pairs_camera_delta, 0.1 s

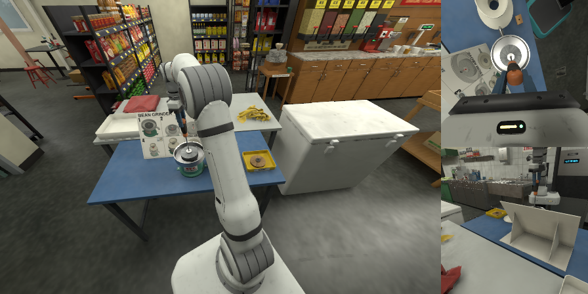R -184 -117 735, 6 79 61, -15 61 -78, 32. Camera 1558, 0 -73 -68

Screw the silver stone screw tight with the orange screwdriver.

position x=+0 y=+1 z=+3 rotation rx=-0.5 ry=+13.5 rz=+12.7 grip=-9
